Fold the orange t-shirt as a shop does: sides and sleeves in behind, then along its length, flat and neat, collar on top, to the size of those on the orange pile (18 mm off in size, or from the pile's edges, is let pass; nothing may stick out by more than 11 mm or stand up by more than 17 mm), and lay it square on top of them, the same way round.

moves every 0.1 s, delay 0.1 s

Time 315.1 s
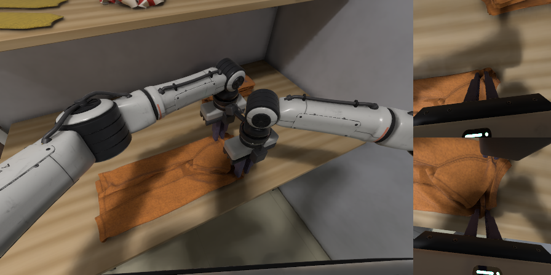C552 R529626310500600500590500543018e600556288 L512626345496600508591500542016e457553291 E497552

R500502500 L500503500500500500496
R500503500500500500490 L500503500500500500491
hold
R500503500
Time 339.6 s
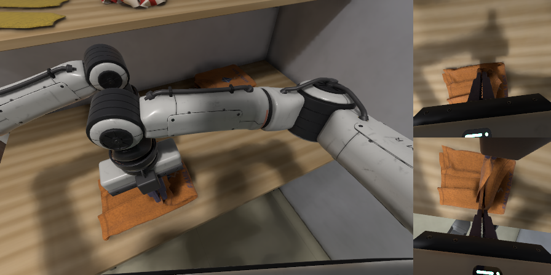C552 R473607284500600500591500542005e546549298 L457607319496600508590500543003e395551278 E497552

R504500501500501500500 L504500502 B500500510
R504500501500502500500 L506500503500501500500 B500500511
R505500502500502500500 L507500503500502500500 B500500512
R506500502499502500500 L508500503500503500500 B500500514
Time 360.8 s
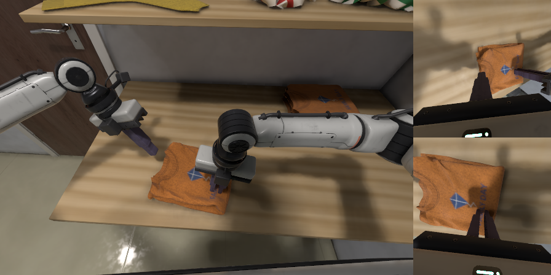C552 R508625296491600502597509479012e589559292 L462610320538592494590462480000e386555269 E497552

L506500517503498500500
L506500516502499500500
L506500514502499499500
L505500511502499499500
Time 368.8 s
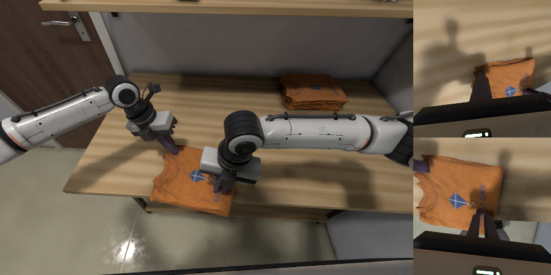C552 R511625295491600502598509480012e592559291 L476625328532595503593469481000e398561276 E497552

R512503496500498499500 L510502493500499500500
R512502496 L510503494500498500500
R512503496499498500500 L510502494499498500500
R512503496499498500500 L510502493499498500500
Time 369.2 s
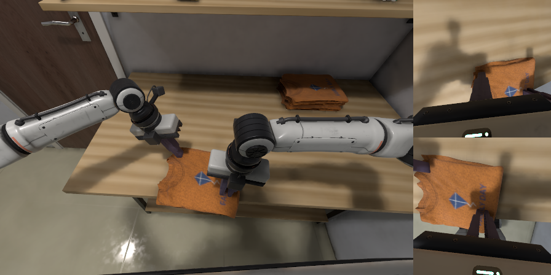C552 R516625293491600502598509483012e597559289 L480625326531595505594470484000e399562277 E497552

R512502495 L509502493
R511503496500498499500 L509502494500499499500
R510503496 L508502494500499499500
R509503497500499500500 L507502495500499500500
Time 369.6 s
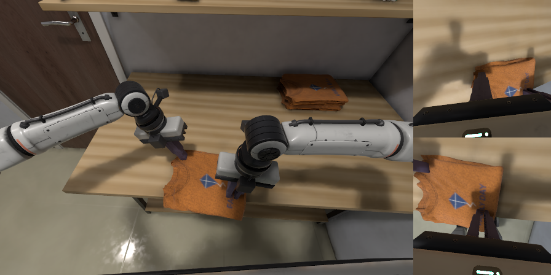C552 R520625291491600501599509486012e601558287 L483625323532595505594469486000e400563277 E497552

R508503498500499500500 L507503495
R506502498 L505502497499499500500
L503502498
hold
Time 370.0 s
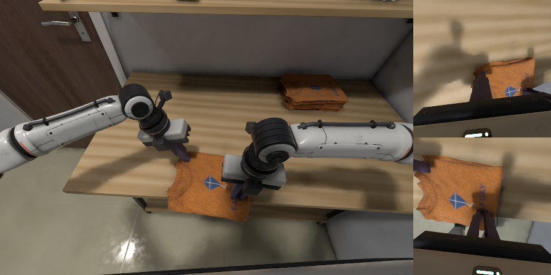C552 R523625290491600501599509487012e604558285 L485625321531595505594469488000e401563278 E497552

hold
R501496500 L500495499
R501489500 L500487499
R501483500 L499481500
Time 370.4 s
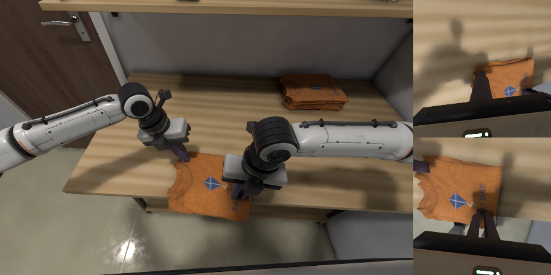C552 R523624290491600501599509487012e604557285 L485623321532595505594469488000e401563277 E497552

R500480500 L498479501501500500500
R501480502503499499500 L498480502504499502500
R501481504505498498540 L496482503507498503500
R503481507507498497540 L496483504508497504500
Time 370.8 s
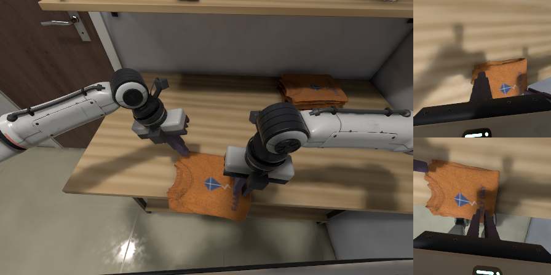C552 R524615291492600504599508488012e604554286 L485614321530595509595471488000e400559278 E497552

R505481509508498497540 L495484505509497505500
R508482513509498497540 L495485505509497505500
R510484516509498497540 L495487505509497504500
R510485517509497497529 L495489506509497504500
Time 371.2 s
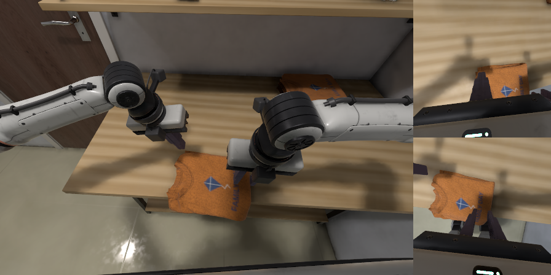C552 R526607295496599516600505492042e603549288 L482607323523595523597479489000e398555279 E497552

R511487518508497497500 L495491506508497504500
R511490518507498497500 L496493506507497504500
R511492518507499497500 L496495505507498504500
R510495516506499498500e507492496 L496497504506498503500
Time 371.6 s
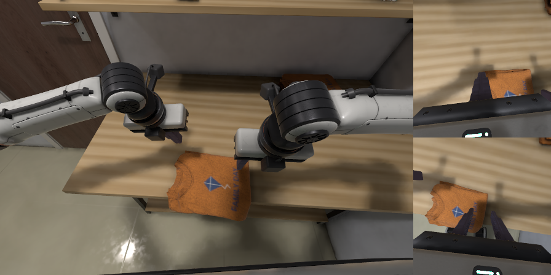C552 R531602303499596528600502497058e606545287 L480604326516592536599486492000e399553280 E497552

R509497513505499498500 L496498504505498502500
R505498508
hold
R500500500
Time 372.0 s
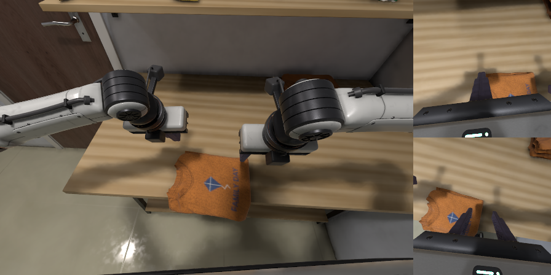C552 R534601308501594533600500498060e608543286 L479603327513590541599489493000e399553280 E497552

hold
B500500501
B500500507
B498500518
B496500531
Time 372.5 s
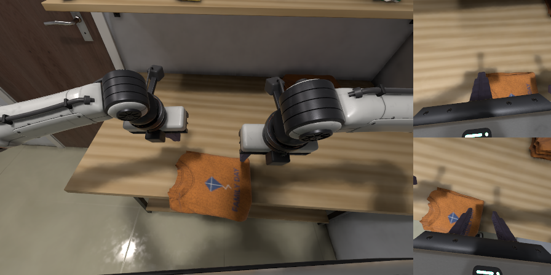C552 R534601308501594533600500497060e608543285 L479603327513590541599489493000e399553281 E497552

R499500500500499500500 L499500500 B495500544
B494500555
R499500500 L499500500 B493499563
B492499569
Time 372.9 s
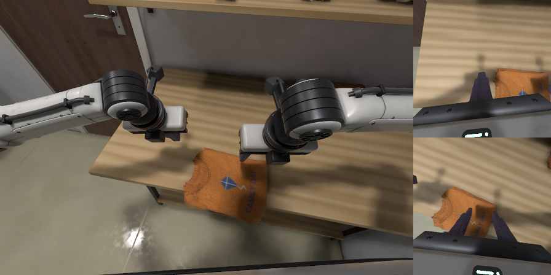C552 R534601308501594533600500498060e610543283 L479603327513590541599489493000e400553283 E497552

B492499572
B492500574
B492500573
L499500500 B492500570
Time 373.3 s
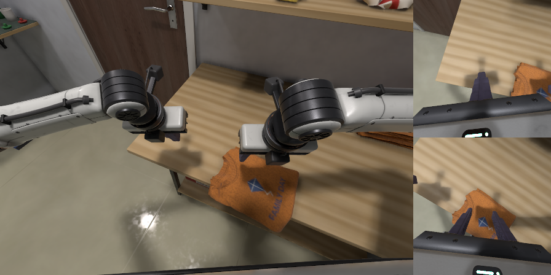C552 R534601308501594533600500498060e610543283 L479603327513590541599489493000e400553283 E497552

R500500500 B493499564
B494499555
L501501500 B495500545
B496500534
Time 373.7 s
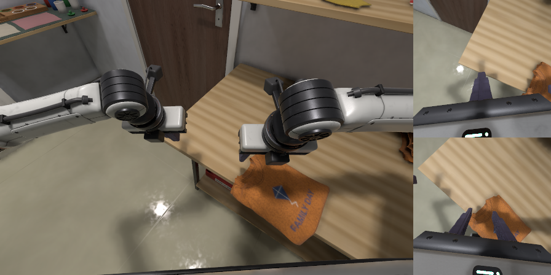C552 R534601308501594533600499498060e609543284 L479603327513590541599489493000e399553282 E497552

L501500500 B497500522
R501500500
R502500500 L502500501 B491500501
L501500501 B476500499
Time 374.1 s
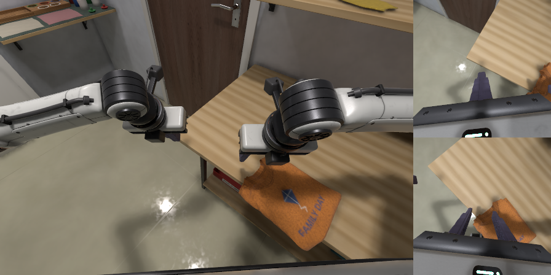C552 R534601308501594533600499498060e608543286 L479603327513590541599489493000e398553280 E497552

B461500500
B451500500
B449500500
B453500500
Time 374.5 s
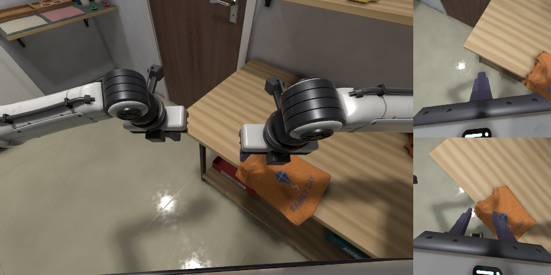C552 R534601308501594533600500498060e608543288 L479603327513590541599489493000e399553283 E497552

B464500500
B479500500
B494500499
B501500492
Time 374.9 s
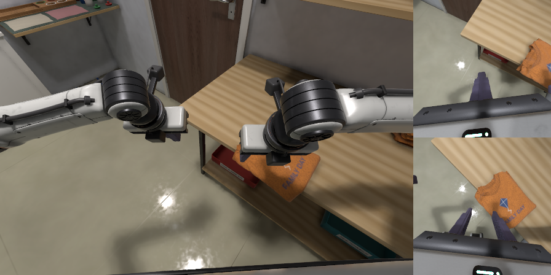C552 R534601308501594534600500498060e608543286 L479603328513590542599489493000e399553281 E497552

B501500482
B499500472
B497500462
L501500500 B496500453
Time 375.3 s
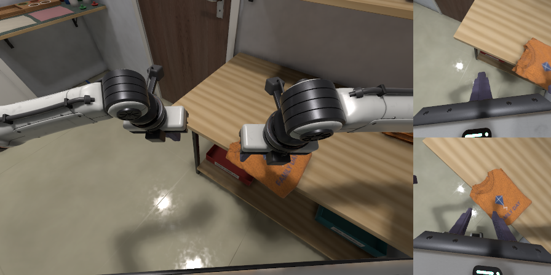C552 R534601308501594533600500498060e607543287 L479603327513590541599489493000e398553279 E497552

R501500500500501500500 B495500446
B495500439
B495501433
L501500500 B494501428
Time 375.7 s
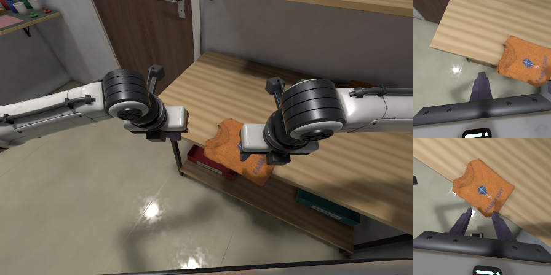C552 R534601308501594533600500497060e606543288 L479603327513590541599489493000e397553278 E497552

B494500424
R501500499 B494500421
B494500421
B494501421
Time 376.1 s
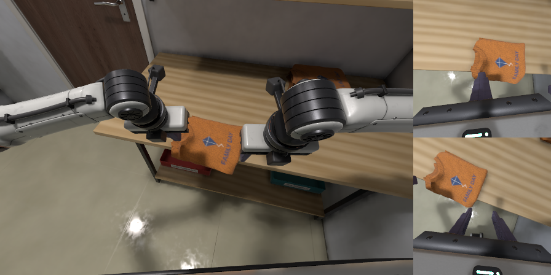C552 R534601308501594533600500497060e606543289 L480603327513590541599489493000e397553277 E497552

B495501423
B495501426
B495500430
B495500435
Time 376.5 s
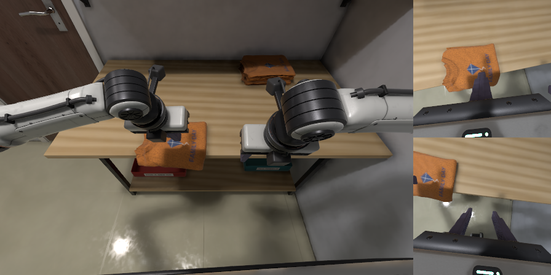C552 R534601307501594533600500498060e606543288 L480603327513590541599489493000e397553278 E497552

B496500441
R499500500 B496500449
L499500500 B497500457
L499500500 B498500466
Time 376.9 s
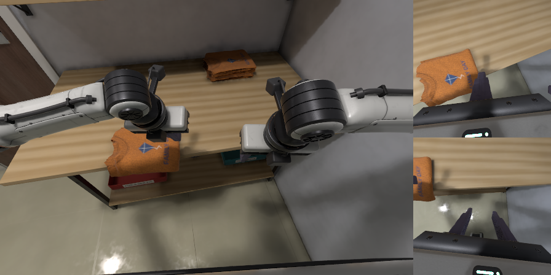C552 R534601307501594533600500498060e607543287 L480603327513590541599489493000e398553279 E497552

B498500476
R499500501 B499500486
L499500500
L499500500
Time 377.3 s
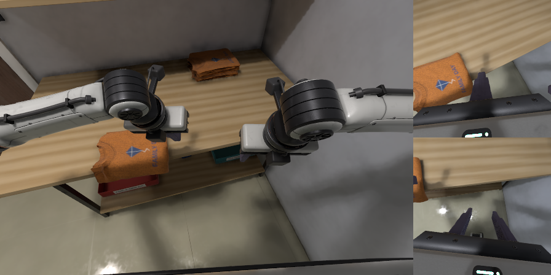C552 R534601308501594533600500497060e608543286 L479603328513590541599489493000e399553280 E497552

hold
hold
hold
R499500503502498498540 L496500501501499500530
R499500505504496497500 L491500502
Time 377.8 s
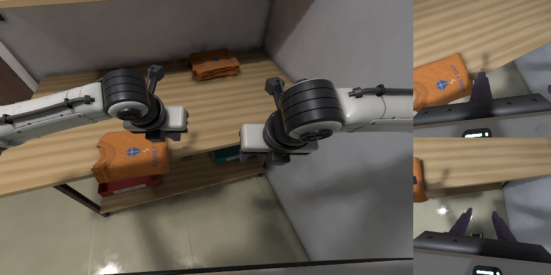C552 R534601308501594533600500497060e608543286 L479603327513590541599489493000e399553280 E497552

R499501506505495496500 L488500502501499501500
R499501506506494495500 L488500503502498501500
R498501507506493495500 L487500503502498501500
R497501507506493495500 L486500503502498501500
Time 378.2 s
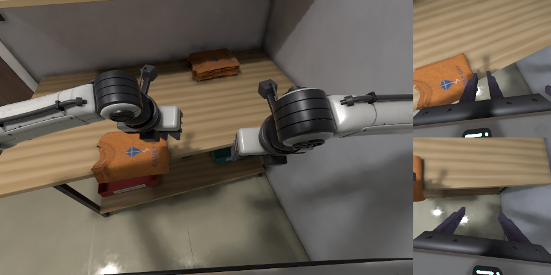C552 R533601310504591540600493505100e606543287 L475603328511589544599490495030e396553278 E497552

R496502508507492495500 L485500503502497501500
R496502508508492494500 L485500503502497501500
R495502508508492494500 L484500504502497502500
R494503508508491494500 L483500504503497502500
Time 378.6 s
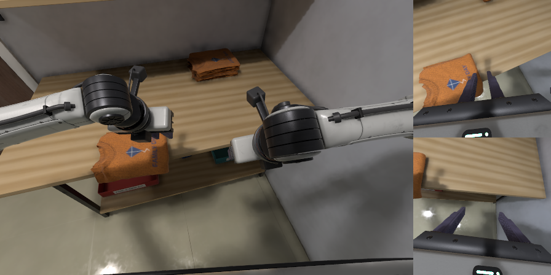C552 R532602314506586550598484515100e602543289 L468603330508588547600492498030e392552275 E497552

R494504508509490493500 L482500504503497501500
R493504508509491493500 L482501504503497501500
R492504508509490493500 L482501504503497501500
R491505508510490492500 L482501504503497502500
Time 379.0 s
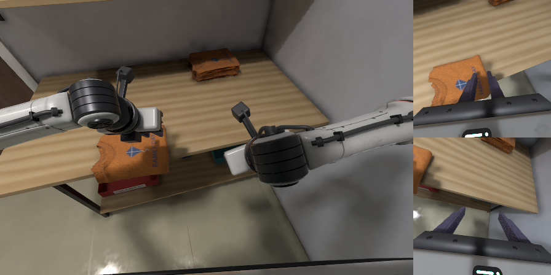C552 R529604317507578562592472526100e598544292 L461603332504586551600494502030e388552271 E497552

R490505508510489492500 L483500503502497502500
R489506508510489492500e484499507 L482500504503497502500
R488507507510489492500 L482501504503497501500
R487507506511489492500 L481502504503496501500
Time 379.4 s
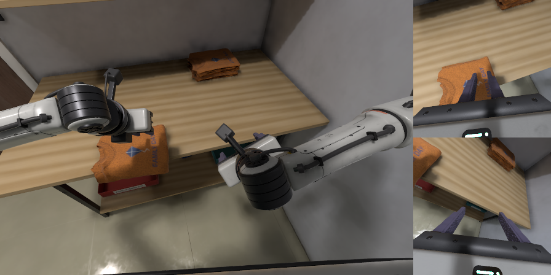C552 R525606321505567574583456535100e591545295 L453603333500584554600496507030e384552267 E497552

R487507506511489492500 L482501504503496502500
R486507506510489492500 L483501504503496502500
R485508505510488492500 L483501504503497501500
R485509505510488491500 L483502504504497501500
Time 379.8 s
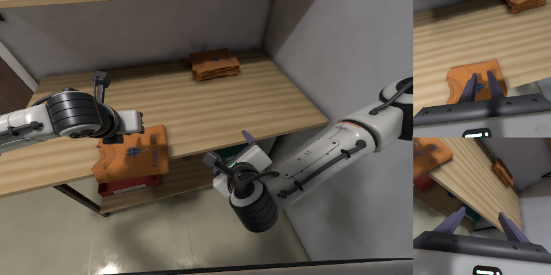C552 R519609324499554584570440539100e583547297 L445604335494581558599498512030e381552263 E497552

R484509505511489491500 L483502504503496502500
R484509504511489492500 L484502504503496502500
R484509503510489492500e490514499 L484502504503497502500
R483509502509489492500e496519496 L485503503503497501500
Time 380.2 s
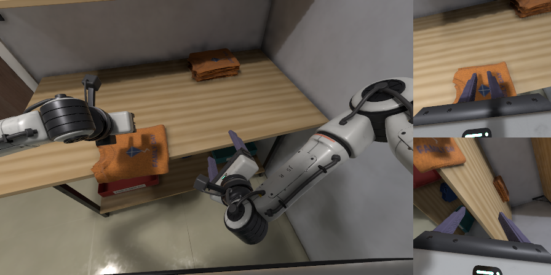C552 R512613326490540591554425539100e575550299 L437605337490578561598499518030e378552260 E497552

R483509502509489492500e497517496 L485505503503497501500
R483509502510489492500e496516496 L485507503503498501500
R483510501510492492500e493520495 L485509503503499501500
R484510501510495491500e489523493 L486511503503498501500
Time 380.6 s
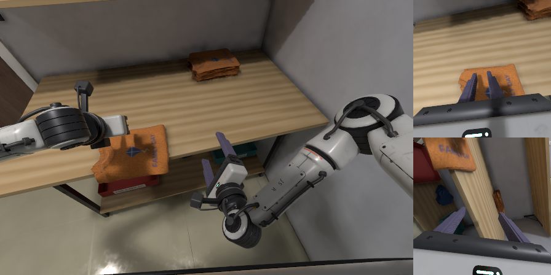C552 R504617327479528594538414534100e573558297 L431607338486575564598500521030e376552256 E497552

R482510500510497490500e485524492 L488513503503498501500
R480510499509498490500e483525490 L491513503503498500500
R478511498509498491500e482526488 L494513502502499500500
R478511497509498492500e482525487 L496511502502499501500
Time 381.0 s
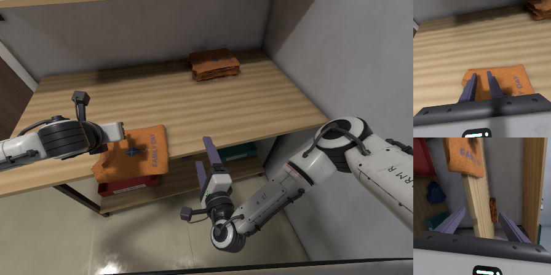C552 R496621327477517596523405522100e566568293 L425612339483572567597500524030e375554253 E497552

R478511496508499492500e483523486 L497511502
R479510496507499492500e485522485 L499511502
R480510496507498493500e487520485 L500511501
R481510497506498493500e488519485 L500510501
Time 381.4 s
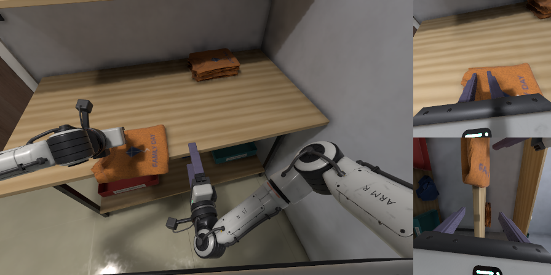C552 R487626326477507597510401510100e559579287 L424617340482571568597501525030e375556253 E497552

R482508497506499494500e489517484 L500509501
R485507497505499495500e491515485 L500508501
R491505498503499497500e496509491 L500505500
hold
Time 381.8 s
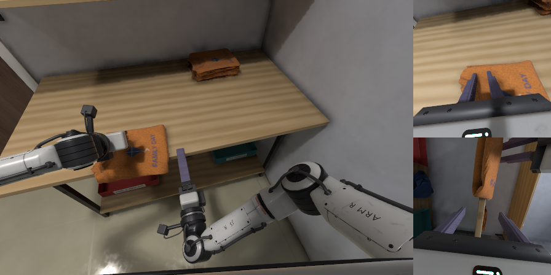C552 R479630324476500597501400501100e553587280 L424622341482571568597500525030e376557253 E497552

hold
hold
L500502500
L500504500
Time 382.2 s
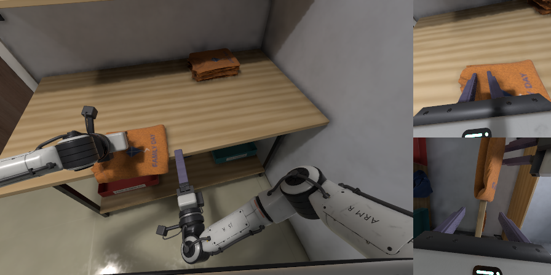C552 R478630324475500597500400500100e553588279 L424622341482571568597500525030e376557253 E497552

L500504500
L500504500
hold
hold
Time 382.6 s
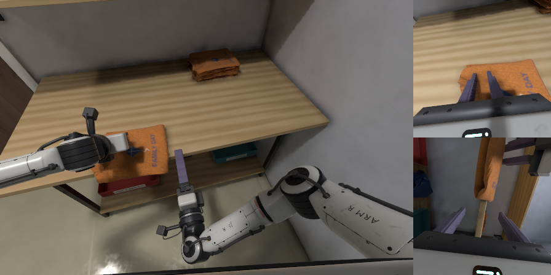C552 R478630324475500597500400500100e553588279 L424623341482571569597500525030e376558253 E497552

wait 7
L500503500
hold
L500502500
hold
hold
hold
R495500499
R490500497e495505494
R487500497e495507492
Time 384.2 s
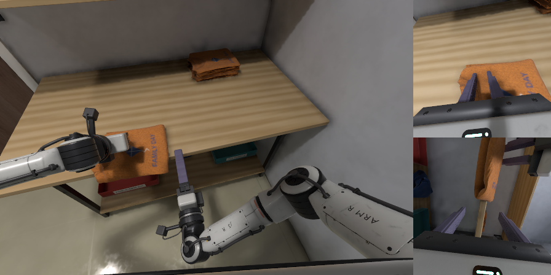C552 R477630324475500597500400500100e553588279 L424623341482571569597500525030e376558253 E497552

R488500497e494506493
R488499497e493503495
R488499497
R489499497
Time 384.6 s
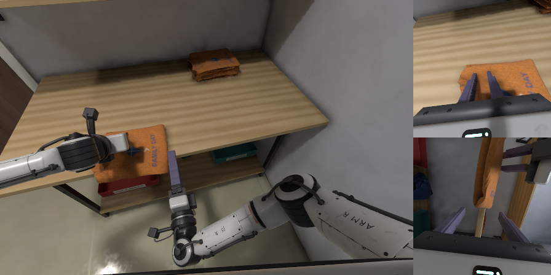C552 R472630323476500597500400500100e550590276 L424623341482571569597500525030e376558253 E497552

R490498498
R491497498
R493496498499500499490
R494494498
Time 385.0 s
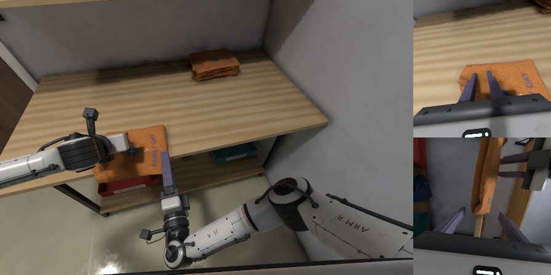C552 R468629322475500597500400500100e546591275 L424623341482571569597500525030e376558253 E497552

R495492499500500500480
R497491499
R498491499500499500490
R500491499
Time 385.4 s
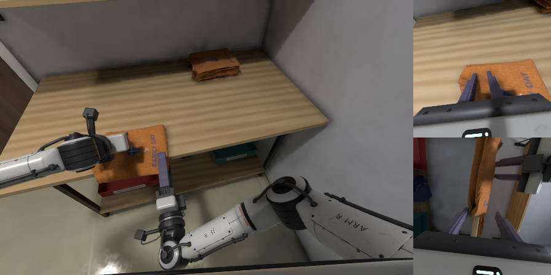C552 R466626321476500597500400500080e545590275 L424623341482571569597500525030e376558253 E497552

R502491499500500500490
R502492499
R502492499501500500492
R502492499
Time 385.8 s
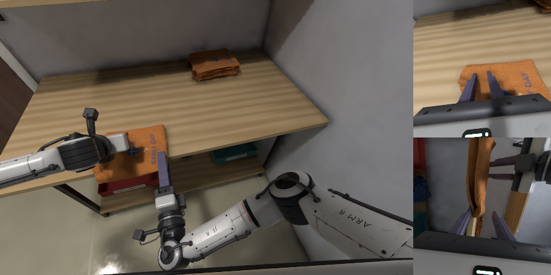C552 R466622320475501597499400501060e547589277 L424623341482571569597500525030e376558253 E497552

R501493500500500500492
R500494502
R501495502
R501495502
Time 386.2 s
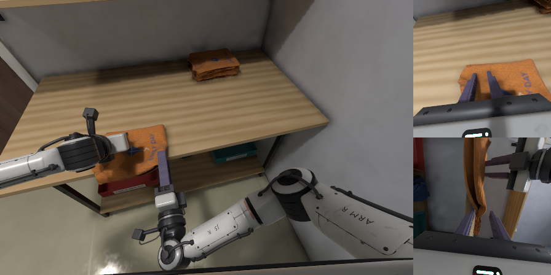C552 R467619320475500597499400500044e548588279 L424623341482571569597500525030e376558253 E497552

R501496503
R500498503
R500499501
hold
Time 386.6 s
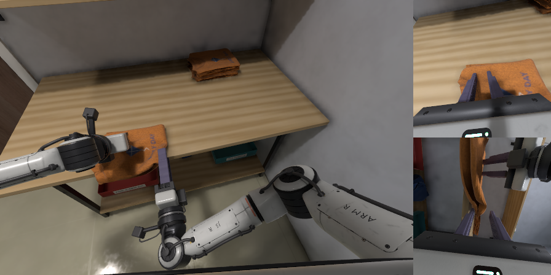C552 R467617321475500597499400500044e549587279 L424623341482571569597500525030e376558253 E497552

hold
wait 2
R498501502500501500500
R497501504
R497501506500501501500
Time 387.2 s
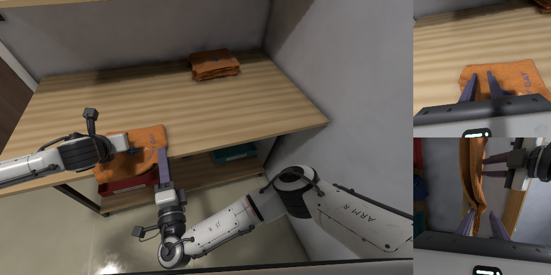C552 R467617321476500597499400500044e548587279 L424623341482571569597500525030e376558253 E497552

R497500507500501501500
R496500506500501500500
R495500506500502500500
R495501507
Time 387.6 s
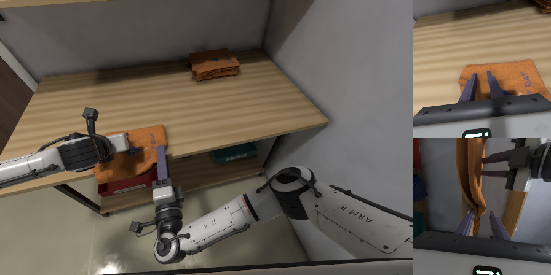C552 R465617324477500597500400500044e546587279 L424623341482571569597500525030e376558253 E497552

R496501507500502500500
R496500507
R496500507500501500500
R496501507500501500500
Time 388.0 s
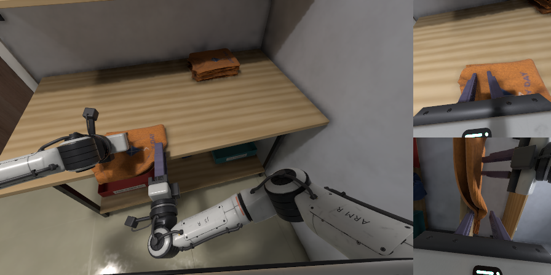C552 R463617327480500598500400500044e544587278 L424623341482571569597500525030e376558253 E497552

R496501506500501500500
R497501505500501500500
R497501505499501500500
hold
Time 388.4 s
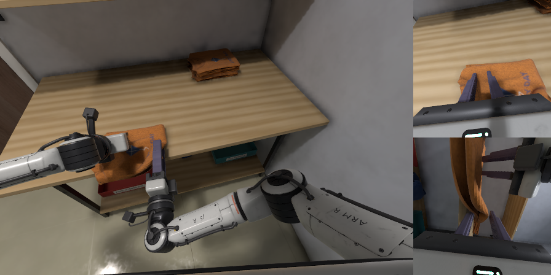C552 R462617330482499598500400499044e541587277 L424623341482571569597500525030e376558253 E497552

R499500501
hold
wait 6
R499502500500500500492
R500503500500500500484
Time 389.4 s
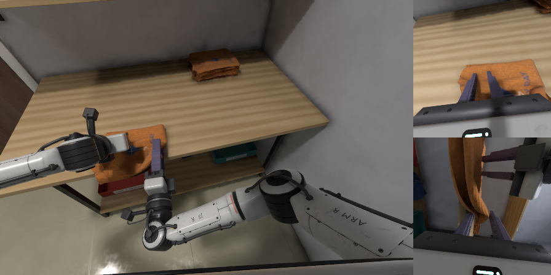C552 R461617330482500598500400500044e541587277 L424623341482571569597500525030e376558253 E497552

R500503499
R500503500500500500482
R500503500
R500503500500500500490
